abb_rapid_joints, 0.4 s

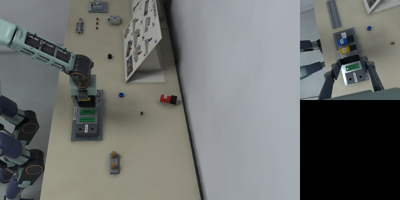R joints 79 45 52 105 -20 52 -97, 423 -231 108, 10 32 -94, 96 -27 1, 65. Torso joints 330. Camera 274 -1237 1157, 27 65 -71, 94 -32 7
MoveAbsJ [79.3,45.2,51.7,104.7,-19.5,52.0,-96.8], vmax, fine, tool0;
g_MoveTo 65.4;
Set_torso [329.9];

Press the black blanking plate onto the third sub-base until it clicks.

MoveAbsJ [77.8,47.6,49.4,105.2,-21.3,49.1,-96.7], vmax, fine, tool0;
g_MoveTo 55.6;
